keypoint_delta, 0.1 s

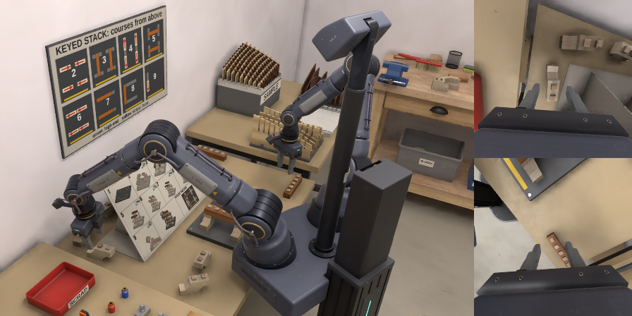R 246 961 1544, 1 100 0, -60 1 80, 50. L -391 1015 1149, 6 98 20, 29 -21 93, 54. Base. Camera 1105, 3 52 86, 100 -6 0

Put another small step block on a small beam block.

R516504519508501509492500495 B500500500
